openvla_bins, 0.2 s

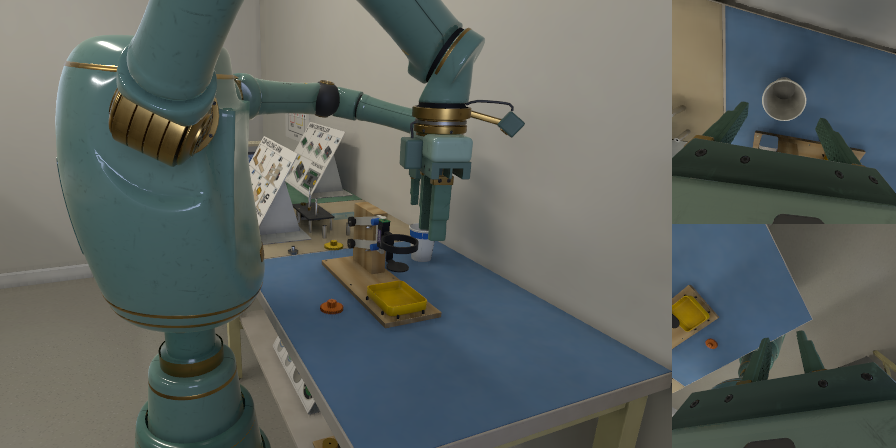R 125 2 621, -2 95 30, 9 30 -95, 36. L 239 -51 1279, -2 95 30, 38 28 -88, 95. Base. Camera 486, 2 -95 -30

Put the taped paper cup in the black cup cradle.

128 128 128 128 128 128 83 128 143 133 129 126 129 204 128 128 128
